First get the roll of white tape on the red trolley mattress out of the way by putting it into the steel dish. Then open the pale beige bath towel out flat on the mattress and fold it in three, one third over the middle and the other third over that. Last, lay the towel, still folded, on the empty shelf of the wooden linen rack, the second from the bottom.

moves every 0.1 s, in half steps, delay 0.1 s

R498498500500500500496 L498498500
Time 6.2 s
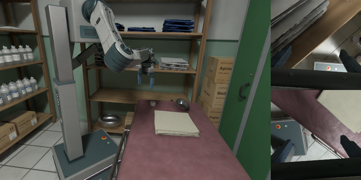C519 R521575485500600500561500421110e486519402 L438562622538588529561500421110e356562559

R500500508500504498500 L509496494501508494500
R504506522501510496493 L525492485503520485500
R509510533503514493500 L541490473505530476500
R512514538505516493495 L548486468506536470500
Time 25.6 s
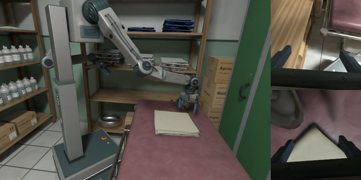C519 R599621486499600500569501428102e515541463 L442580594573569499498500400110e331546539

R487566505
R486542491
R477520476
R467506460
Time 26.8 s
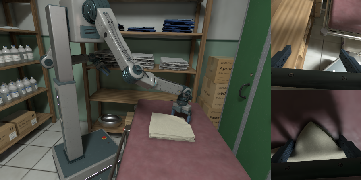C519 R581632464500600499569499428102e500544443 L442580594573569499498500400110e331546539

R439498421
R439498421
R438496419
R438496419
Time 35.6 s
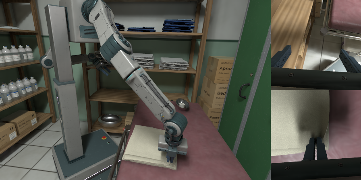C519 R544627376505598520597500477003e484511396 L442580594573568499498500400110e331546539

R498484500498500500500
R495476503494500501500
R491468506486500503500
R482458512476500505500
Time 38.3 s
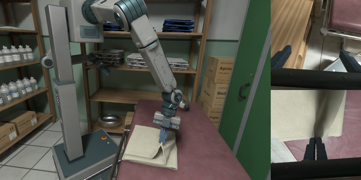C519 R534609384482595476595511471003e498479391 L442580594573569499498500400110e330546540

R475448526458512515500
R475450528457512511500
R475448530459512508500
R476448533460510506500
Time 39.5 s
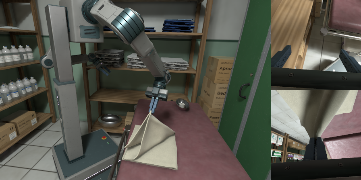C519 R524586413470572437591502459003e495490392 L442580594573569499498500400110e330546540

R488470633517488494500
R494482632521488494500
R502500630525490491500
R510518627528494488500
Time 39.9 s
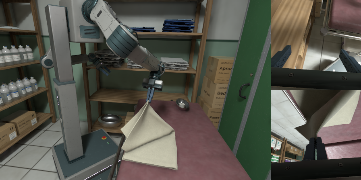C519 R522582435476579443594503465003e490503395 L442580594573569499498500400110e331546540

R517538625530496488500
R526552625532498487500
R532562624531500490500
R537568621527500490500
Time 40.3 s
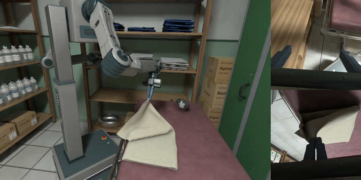C519 R526588455482588457594503467003e482525406 L442580594573569499498500400110e331546539

R542568614521498492500
R546568605515498493500
R551562590507496494500
R556558576501496496500
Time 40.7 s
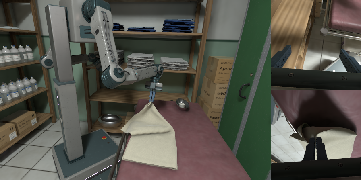C519 R533600473486593467595503467003e477545425 L442580594573569499498500400110e331546539

R561554561493496497500
R567550549489496498500
R570548541486496501500
R573546536484494501500
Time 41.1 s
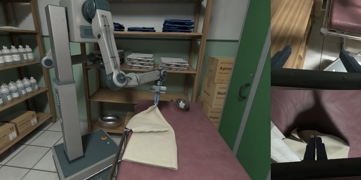C519 R543609483487592464595501469003e478555445 L442580594573569499498500400110e331546539

R572546534482494502500
R572544534482494502500
R572544534480494504500
R574544534482492504500
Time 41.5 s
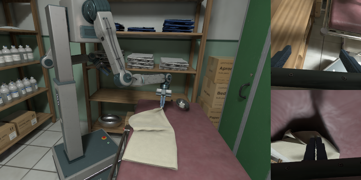C519 R555617489486588455596501472003e486558464 L442580594573569499498500400110e331546539

R574544534482488502500
R570542533484486501500
R550528523490488500500
hold
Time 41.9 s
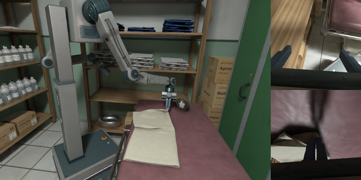C519 R567625495487583446597501477003e497554482 L442580594573569499498500400110e331546539

hold
R502500498500498498500
hold
hold
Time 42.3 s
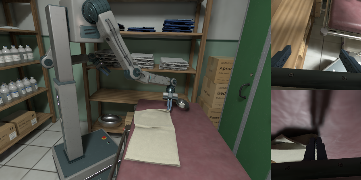C519 R569626496488582444598500479003e500553486 L442580594573568499498500400110e331546539

hold
R498498500
R500498500
R510502498
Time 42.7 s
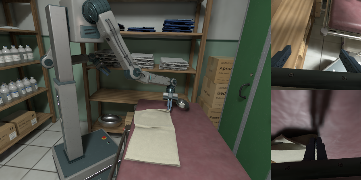C519 R569626496488582444598500479003e500553486 L442580594573569499498500400110e331546539

R522506496
R532508496
R534508495500500500531
R524506497
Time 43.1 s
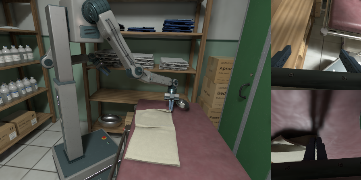C519 R573627495488582444598500479003e503551488 L442580594573568499498500400110e331546539

hold
hold
R500502498502498498500
hold
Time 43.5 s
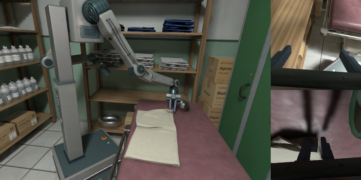C519 R575628495488582444598500479032e506548490 L442580594573569499498500400110e331546539

hold
hold
hold
hold
hold
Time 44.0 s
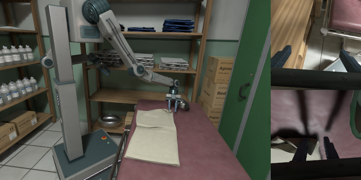C519 R575628495489582444598500480034e506549490 L442580594573569499498500400110e331546539

hold
R498496498
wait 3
R493476524502502500500
R483454546504506499503
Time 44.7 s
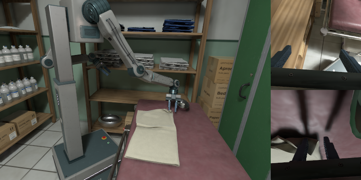C519 R575628495489582444598500480034e506549489 L442580594573569499498500400110e331546539

R451440549511516496500
R415438532519524494504
R386444509523532491500
R373448495527536490500
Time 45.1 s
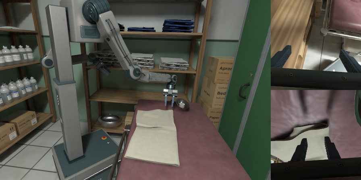C519 R567619502486586451596499471038e500553486 L442581594573569499498500400110e331546539

R369458490527538490500
R371468488526540489500
R375480487524542489500
R376490484522544487500
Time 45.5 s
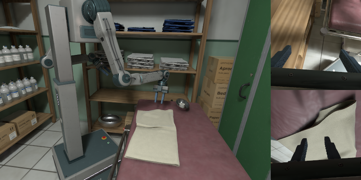C519 R547613500484593468587498451038e484559468 L442580594573568499498500400110e331546539

R378498480520544488500
R378502480520544486500
R379504478520544486500
R386504481518542486500
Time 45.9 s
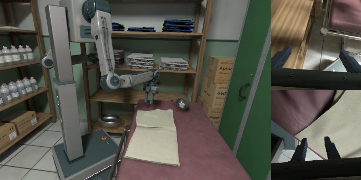C519 R527613498486597483573498432038e468559451 L442580594573568499498500400110e331546539

R418502486513530491500
hold
hold
hold
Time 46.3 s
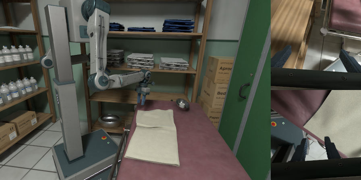C519 R515613495489599491561500421038e455556439 L442580594573568499498500400110e331546539

hold
hold
R498498498
hold
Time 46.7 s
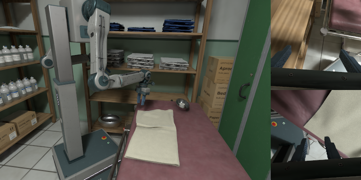C519 R515613495489599491561500421038e455556439 L442580594573569499498500400110e331546539

R498500498
hold
hold
R498498500
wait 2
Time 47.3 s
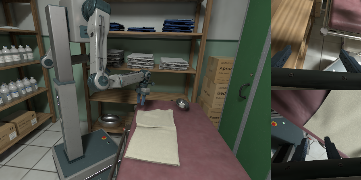C519 R515614495489599491561500421038e455556439 L442580594573568499498500400110e331546539

R498502500 L498504500
R498516500e500516498 L498516500e498518502
R498534500e500534498 L498534500e498536500
R500550500e500550498 L498550500e500550500
R500556500e500554500 L500556500e500554500
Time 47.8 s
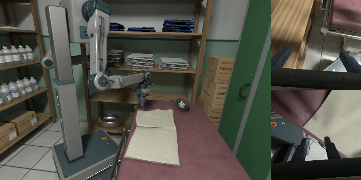C519 R514616495489599491561500421038e454558439 L442583594573568499498500400110e330548539

R500552500e500554498 L500552500e500554500
R498538500e502544498 L500538500e500546500
hold
hold
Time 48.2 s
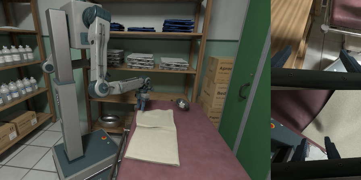C519 R514625495489599491561500421038e454567439 L442592594573568499498500400110e331557539

R500500500
hold
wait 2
R502506512508500490500 L498500500
R506512519514500481497
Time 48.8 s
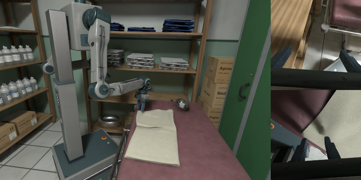C519 R515626495489599491561500421038e455568439 L442593594573568499498500400110e331559539

R504522522516500480500
R504526518513500483500
R502522510
R501512506
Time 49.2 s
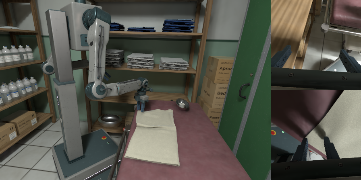C519 R515629498498600499561500421035e450568438 L442593594573568499498500400110e331559539

hold
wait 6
R500500502
hold
hold
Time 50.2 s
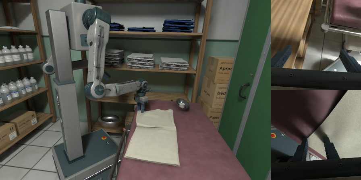C519 R516631499500600500561500421035e449568438 L442593594573568499498500400110e331559539

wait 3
R500502500
hold
hold
R500502502
R500502502500500500490
R500502500500500500490
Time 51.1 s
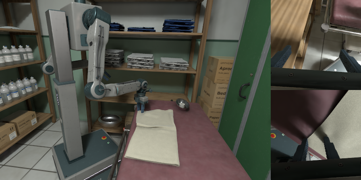C519 R516631499500600500561500421035e449568439 L442593594573568499498500400110e331559539

R500502500500500500490
hold
R498502500500500500490
R498502500500500500490
R498504500500500500490
hold
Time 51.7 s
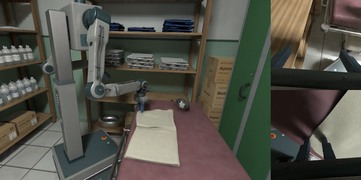C519 R516631499500600500561500421025e449568439 L442593594573568499498500400110e331559539

R500502500
hold
R500502500500500500492
R498504500500500500492
R498502500500500500492
hold
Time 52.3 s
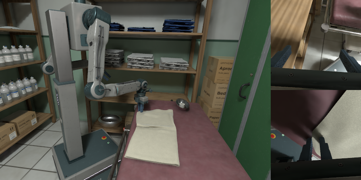C519 R516631499501600500561499421016e449569439 L442593594573568499498500400110e331559539

hold
R500504500500500502503
R500504500500500502495
hold
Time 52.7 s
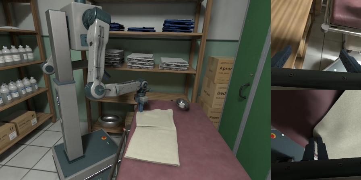C519 R516631499500600500561500421006e449569439 L442593594573568499498500400110e331559539

hold
R500502498
hold
R498504498
hold
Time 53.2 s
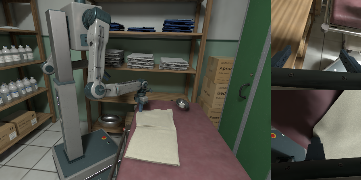C519 R516631499500600500561500421000e450568439 L442593594573568499498500400110e331559539

hold
R500482500500500500509
R502464498500500500540
R507434496500500500540
R511418494500500500540
R509430496500500500537
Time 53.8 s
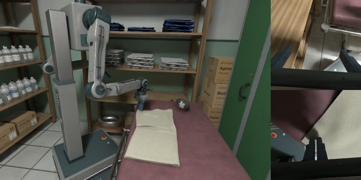C519 R516627499500600500561500421015e451568437 L442593594573568499498500400110e331559539

hold
hold
hold
hold
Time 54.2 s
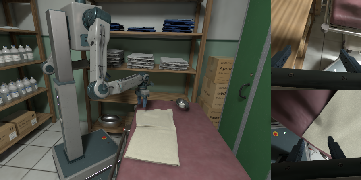C519 R518618498500600500561500421052e455566433 L442593594573568499498500400110e331559539

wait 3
R493508504489500508497
R485516507479500517496
R478522513472500524500
R477524515469502527500
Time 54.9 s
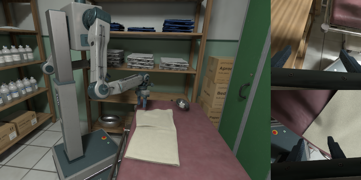C519 R517619499496600496561499421052e455568438 L442593594573568499498500400110e331559539

R477526515469502527500
R478528513470502524500
R481536508479500517500
R489542504488500511500
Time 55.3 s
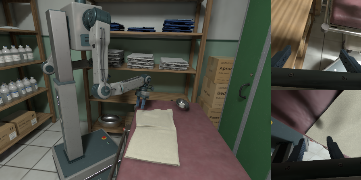C519 R513624501482596479561494421048e455574454 L442593594573569499498500400110e331559539

R495534503
hold
R498506500
hold
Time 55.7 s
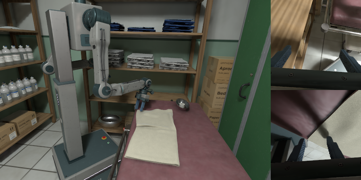C519 R512630501477594474561493421048e454575459 L442593594573568499498500400110e331559539

hold
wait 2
R500500500
R500502500
hold
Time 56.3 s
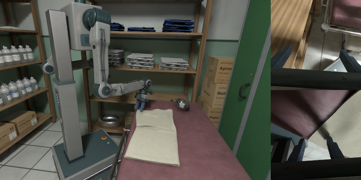C519 R512630501477594474561493421048e454575459 L442593594573568499498500400110e331559539

R498502500
hold
R498500500500500500487
hold
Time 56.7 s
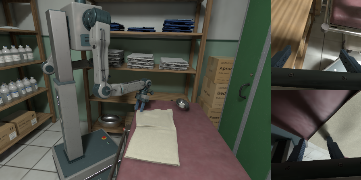C519 R512631502477594474561493421048e454575459 L442593594573568499498500400110e331559539

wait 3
R500500500
R500502500
hold
hold
R498502498
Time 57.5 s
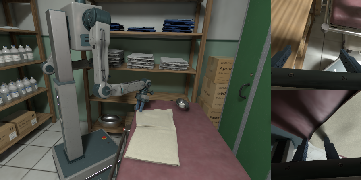C519 R512631502477594474561493421035e454575460 L442593594573568499498500400110e331559539

hold
hold
hold
hold
hold
R498504500
hold
hold
R498502498
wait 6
R498504500
hold
hold
R498502498
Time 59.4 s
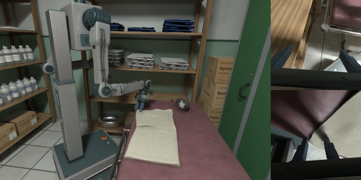C519 R512631502477594474561493421035e454575459 L442593594573568499498500400110e331559539

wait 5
R498504500
hold
hold
R498502498
hold
hold
hold
hold
R498504500
hold
hold
R498502498
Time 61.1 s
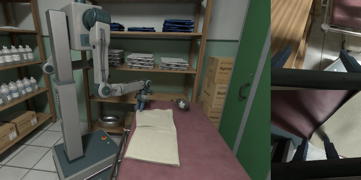C519 R512631502477594474561493421035e454575459 L442593594573568499498500400110e331559539

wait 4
R498504500500500500490
R498504500500500500490
R498502500500500500490
hold
R500504498500500500490
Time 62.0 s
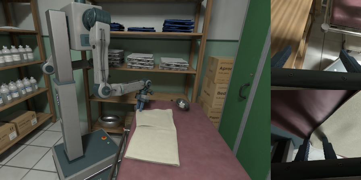C519 R512631502478594474561493421025e454575460 L442593594573568499498500400110e331559539

R498504498500500500497
R498504498500500500504
R498502500
hold
hold
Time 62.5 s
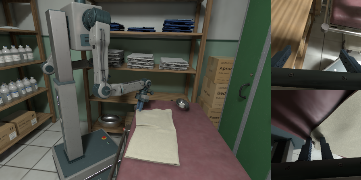C519 R512631502478594474561492421020e454575460 L442593594573568499498500400110e331559539

R500504498500500502490
R500504498500500502490
R500502498500500500490
hold
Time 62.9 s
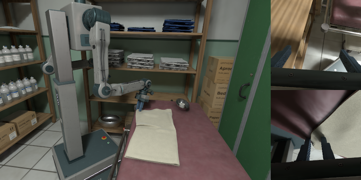C519 R512631502477594474561493421023e454575460 L442593594573568499498500400110e331559539

hold
R498504498500500502497
hold
hold
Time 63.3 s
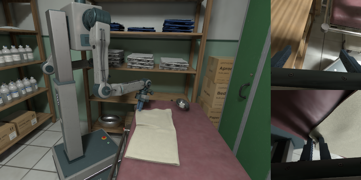C519 R512631501477594473561492421013e454575460 L442593594573568499498500400110e331559539

hold
R498502500
R498502500500500500494
R498504500500500500494
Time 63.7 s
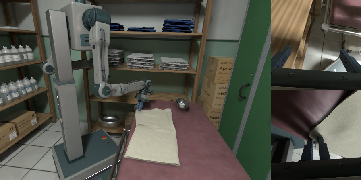C519 R512631501477594473561492421005e454575460 L442593594573568499498500400110e331559539

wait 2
R498502498
R498502498502500500490
hold
R500504498
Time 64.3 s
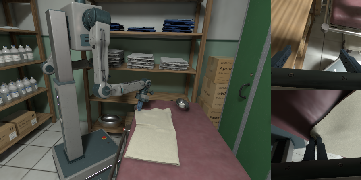C519 R512631502477594473561492421004e454575460 L442593594573568499498500400110e331559539

hold
hold
R502492498507498503500
R504482491513496505500
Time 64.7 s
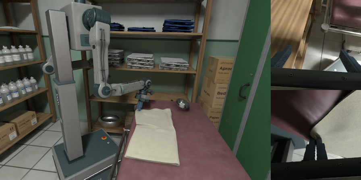C519 R512631502478594474561493421004e454575459 L442593594573568499498500400110e331559539

R513470473516494507500
R525458452513492505500
R540448426507488503500
R553440408500482502500
